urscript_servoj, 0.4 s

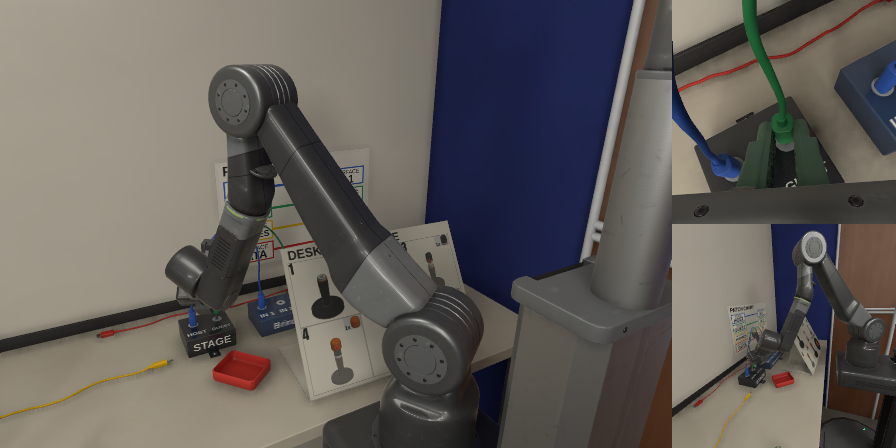R joints -33 50 104 -92 35 141, 594 191 90, 62 -29 -73, -42 -91 0, 14. Torso joints 539. Base. Camera -358 388 631, 83 -45 -34, -48 -88 1
servoj([-0.5675, 0.8795, 1.8159, -1.6105, 0.6184, 2.4655])
rq_move(223)
set_torso([0.539])
set_base([0.000, 0.000, 0.0000])

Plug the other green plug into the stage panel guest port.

servoj([-0.5615, 0.9056, 1.8132, -1.6445, 0.6137, 2.5020])
rq_move(239)
set_base([0.000, 0.000, 0.0004])
